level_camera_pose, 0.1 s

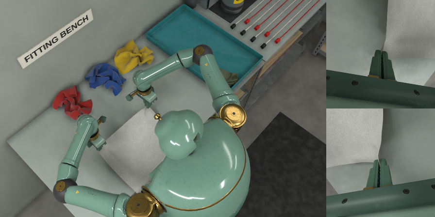R -68 1489 864, 8 99 -8, -72 11 68, 2. L -292 1488 634, 8 99 -7, 72 -11 -68, 2. Base. Camera 2330, 1 87 49, 100 -1 0
R483872466508599492428511568002 L427872408508599493572489432002 B500500500

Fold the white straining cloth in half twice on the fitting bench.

R480874469507599493428510568000 L425874411508599493572489432000
